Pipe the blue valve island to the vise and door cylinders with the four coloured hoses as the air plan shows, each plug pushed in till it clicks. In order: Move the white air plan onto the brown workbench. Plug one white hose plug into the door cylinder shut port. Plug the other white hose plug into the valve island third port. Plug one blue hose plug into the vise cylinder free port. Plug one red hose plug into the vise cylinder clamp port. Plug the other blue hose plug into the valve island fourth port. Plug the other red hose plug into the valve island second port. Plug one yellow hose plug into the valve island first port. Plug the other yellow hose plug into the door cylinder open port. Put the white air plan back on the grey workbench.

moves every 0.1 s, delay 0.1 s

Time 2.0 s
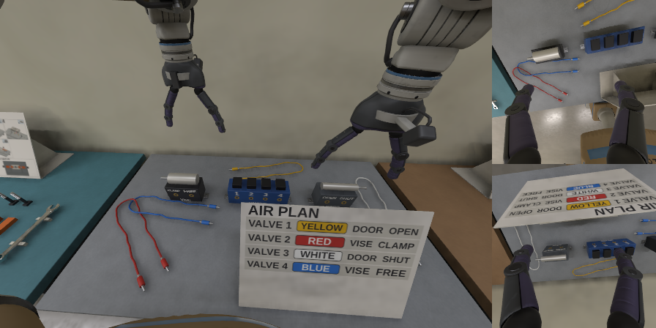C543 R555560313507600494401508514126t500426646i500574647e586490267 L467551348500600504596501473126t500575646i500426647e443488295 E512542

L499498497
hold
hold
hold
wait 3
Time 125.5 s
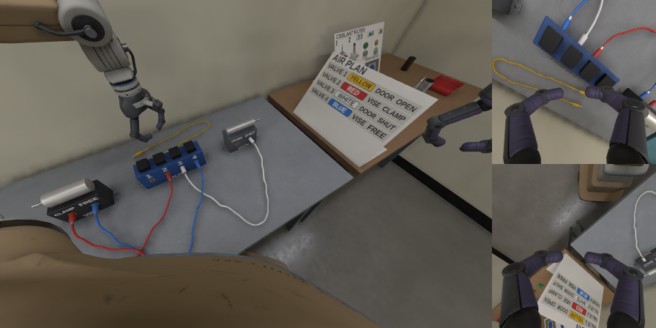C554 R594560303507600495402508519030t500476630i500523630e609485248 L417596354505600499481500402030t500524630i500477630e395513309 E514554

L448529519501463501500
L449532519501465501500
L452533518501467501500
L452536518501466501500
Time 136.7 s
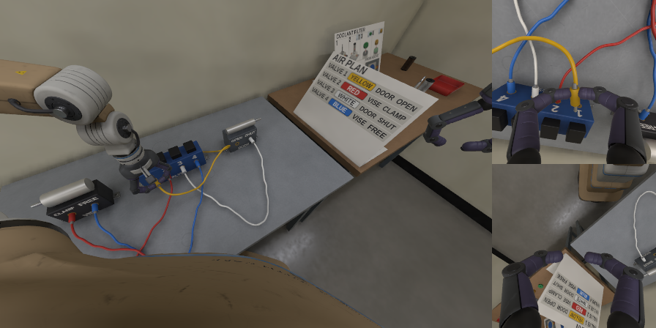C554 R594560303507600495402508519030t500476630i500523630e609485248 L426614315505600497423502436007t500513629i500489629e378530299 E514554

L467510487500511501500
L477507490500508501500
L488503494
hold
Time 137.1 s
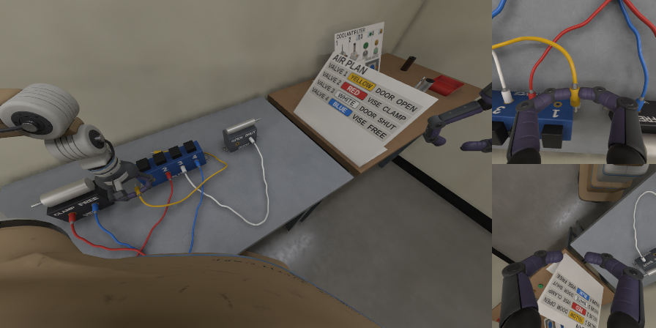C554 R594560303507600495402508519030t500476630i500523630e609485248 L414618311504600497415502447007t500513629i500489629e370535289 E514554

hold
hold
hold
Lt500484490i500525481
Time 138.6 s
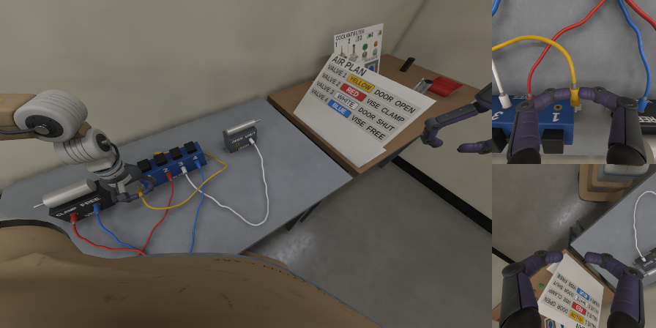C554 R594562303507600495402508519030t500476630i500523630e610486249 L417623312503600495413501450007t500513629i500489629e375535296 E514554

L513516509499504499500
L510515508500503499500
L506511506500502499500
L504505503
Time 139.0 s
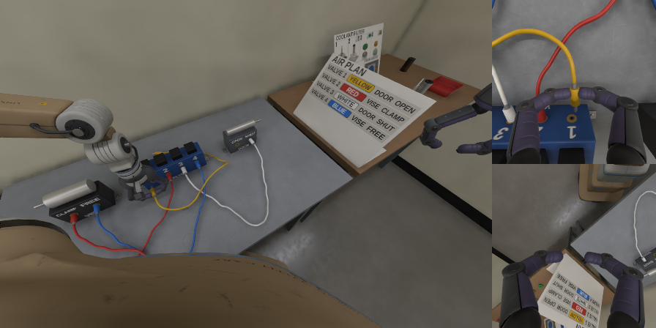C554 R594562303507600495402508519030t500476630i500523630e610486248 L422630316504600494411501455007t500513629i500489629e380537302 E514554

L502501501500501500500
hold
hold
L497498504502499500500
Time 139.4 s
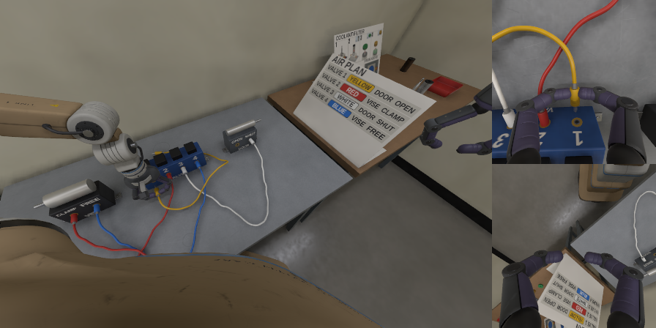C554 R594562303507600495402508519030t500476630i500523630e610486248 L423631317504600493410501456007t500513629i500489629e380537302 E514554

L495498510502498501500
L495498511
L496498508t500485491
L496498506
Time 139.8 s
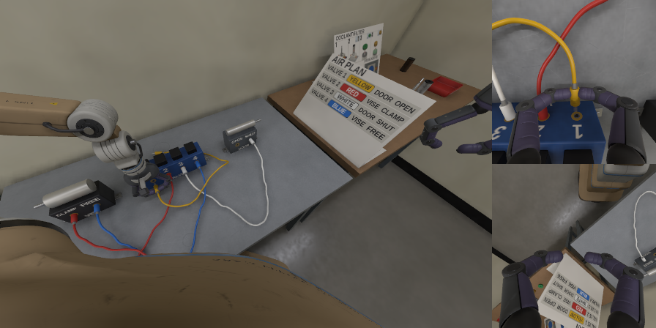C554 R594562303507600495402508519030t500476630i500523630e610486248 L421631321504600495411501454007t500513629i500489629e380537302 E514554

L497499504
L498499503
L498499504
hold
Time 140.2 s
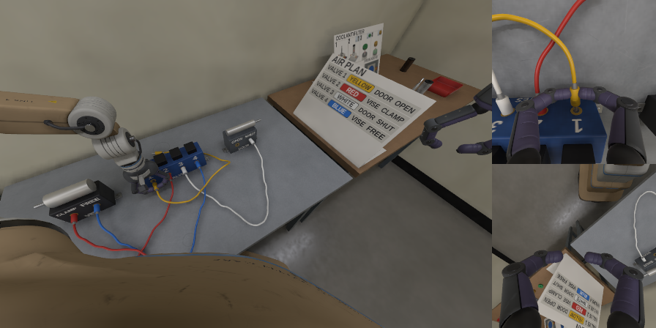C554 R594562303507600495402508519030t500476630i500523630e610486249 L419631323503600495411501454007t500513629i500489629e380537302 E514554

hold
hold
L503499496
L506499491
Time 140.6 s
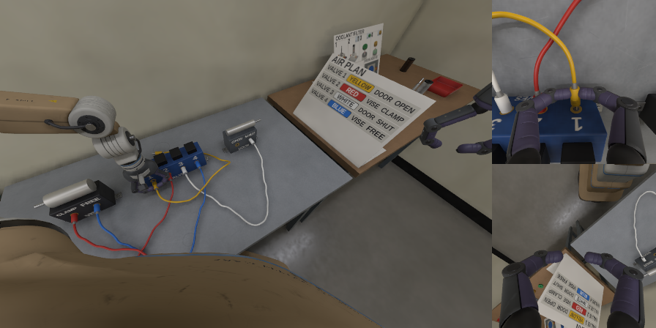C554 R594562303507600495402508519030t500476630i500523630e610486249 L420631323503600495411501454007t500513629i500489629e380537302 E514554

L508499488
L507498488
L504498492
L502499496
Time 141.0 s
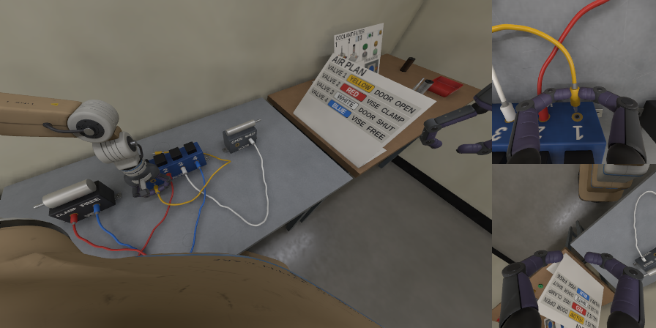C554 R594562303507600495402508519030t500476630i500523630e610486248 L422631319503600495411501454007t500513629i500489629e380537302 E514554

hold
hold
L497498501500501500500
L495497503500502500500
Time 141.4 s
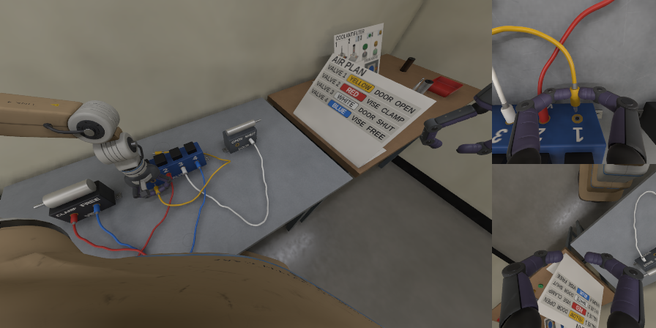C554 R594562303507600495402508519030t500476630i500523630e610486248 L421631320503600495411501455007t500513629i500489629e380538302 E514554

L496497503i500526480
L497498503
L498499504
L498498504
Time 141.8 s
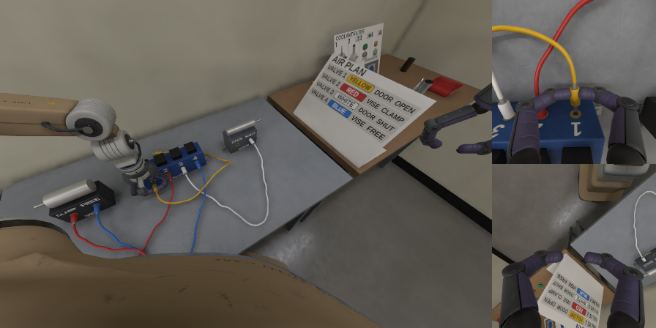C554 R594562303507600495402508519030t500476630i500523630e610486248 L420631321504600495410501456007t500513629i500489629e379537302 E514554

L497498504
L497498503
L499499501
hold
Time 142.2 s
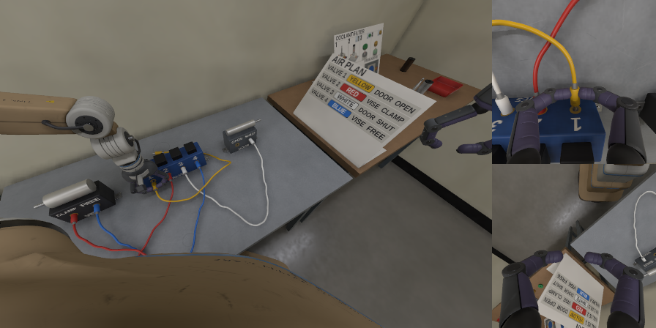C554 R594562303507600495402508519030t500476630i500523630e610486249 L419631323503600495410501456007t500513629i500489629e379537301 E514554

hold
L499498502
L497498504
L496498505
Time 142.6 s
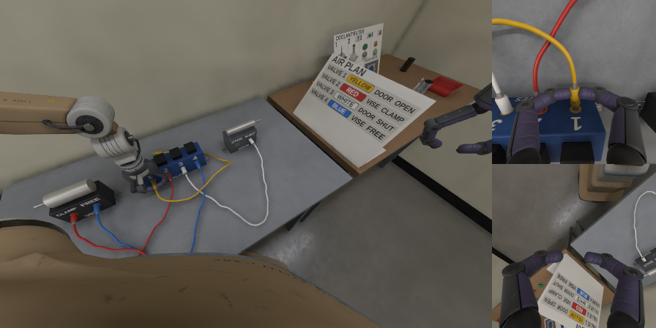C554 R594562303507600495402508519030t500476630i500523630e610486249 L418631324503600495410501456007t500513629i500489629e379537302 E514554

L496498506
L496498506
L496498507
L495499509
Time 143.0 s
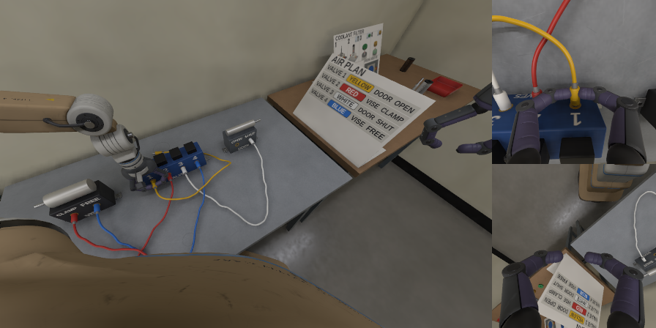C554 R594562304507600495402508519030t500476630i500523630e609486249 L417631326503600494410500456007t500513629i500489630e379537302 E514554

L494499510
Lt500484490i500525482
hold
L498499502
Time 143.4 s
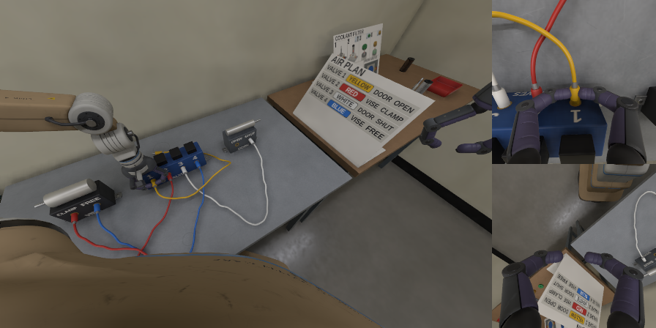C554 R594562304507600495402508519030t500476630i500523630e609486250 L417631327503600494410500456007t500513629i500489630e379537303 E514554

L500499499
L502499496
L503499495
L503499495
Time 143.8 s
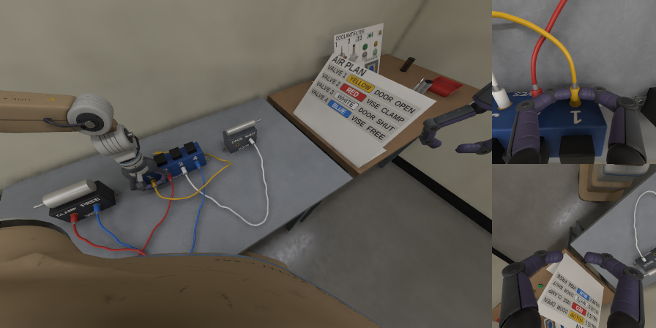C554 R594562303507600495402508519030t500476630i500523630e610486248 L418631325503600495410501455007t500513629i500489630e379537301 E514554

L502499495500500500500
hold
hold
E503500
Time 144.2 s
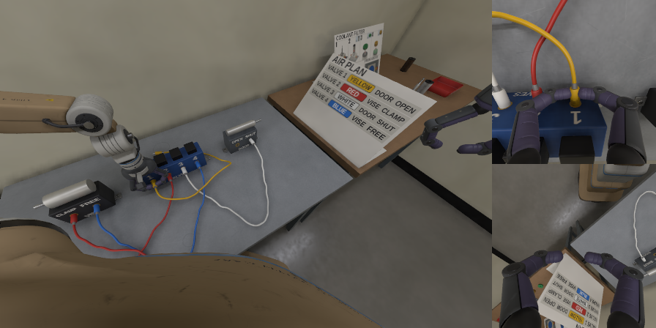C554 R594562303507600495402508519030t500476630i500523630e610486248 L418631325503600496411501455007t500513629i500489630e379537301 E514554

E518500
E542500
E561500
E562500
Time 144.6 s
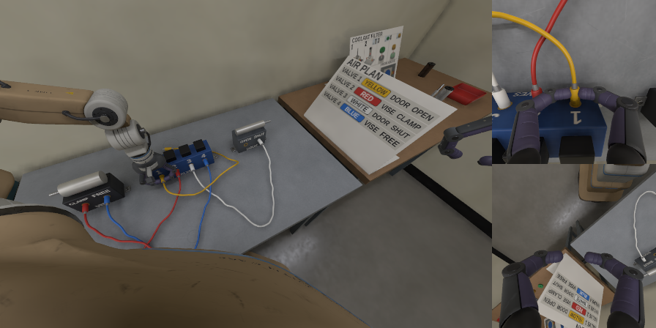C554 R603562290507600494406508532030t500476630i500523630e611486233 L431631335503600495405501468007t500513629i500489630e389537316 E522554

E544500
hold
hold
hold
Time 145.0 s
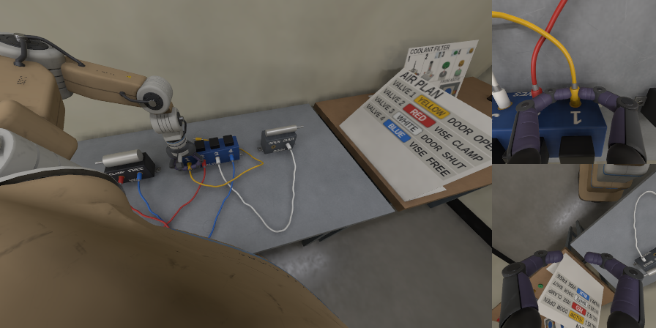C554 R610562274506600493412508546030t500476630i500523630e610486216 L447631345502600495402501482007t500513629i500489630e403537332 E531554

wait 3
L501499496t500488493i500519488
L500499497t500497498i500506497
Lt500501500i500499500
Lt500503500i500497500
L500499498t500505500i500494500
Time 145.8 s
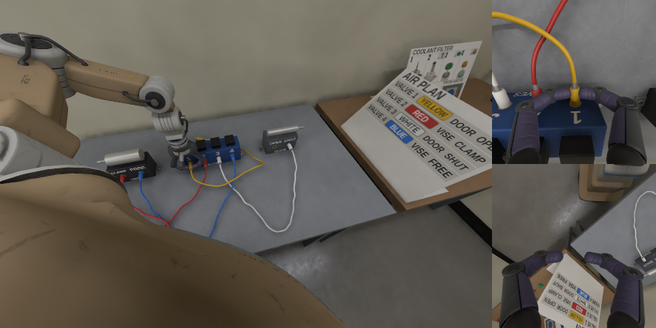C554 R610562274506600493412508546030t500476630i500523630e610486217 L447631345502600494402501483011t500515629i500487630e403537333 E531554

L500497498t500511501i500488500
L500492498t500508501
L501485497t500504500i500494500
L501476494
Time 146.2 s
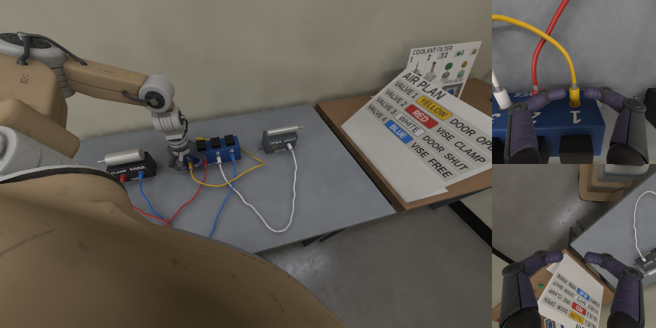C554 R610562274506600493412508546030t500476630i500523630e610486217 L447629345502600494402501483030t500524630i500477630e402536332 E531554

L502472493t500499500
L501480495
hold
L500498498
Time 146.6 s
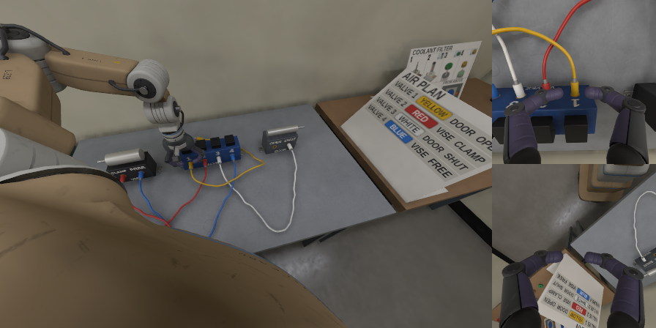C554 R610562274506600493412508546030t500476630i500523630e610486217 L448621343502600495402501483030t500524630i500477630e401534331 E531554

hold
B501499500
B506494499
B515484499
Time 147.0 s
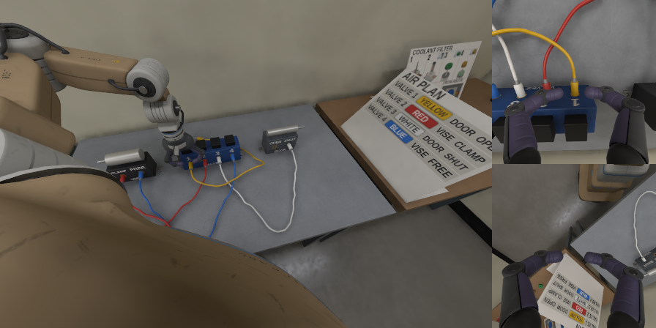C554 R610561274506600493412508546030t500476630i500523630e611486217 L448621343502600494401501483030t500523630i500477630e402534332 E531554

B525474500
B532467500
B534465500
B531468500
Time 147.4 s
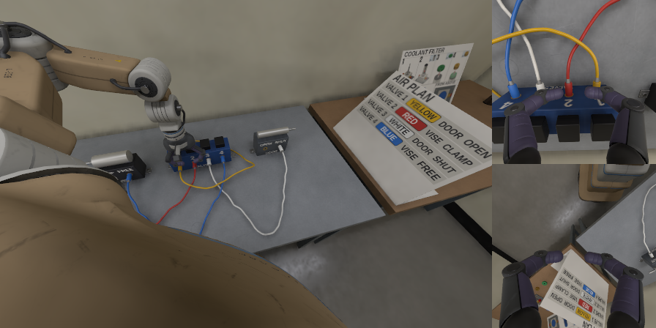C554 R611562274505600493412508546030t500476630i500523630e609486217 L448621343501600494401500483030t500523630i500477630e401534332 E531554

B524475500
B513486499
hold
hold
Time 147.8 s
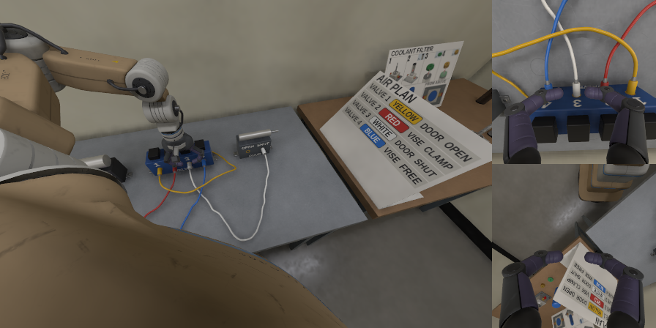C554 R609562273505600493412508546030t500476630i500523630e608486216 L447620342502600494402501483030t500523630i500477630e399534331 E531554

hold
hold
hold
hold
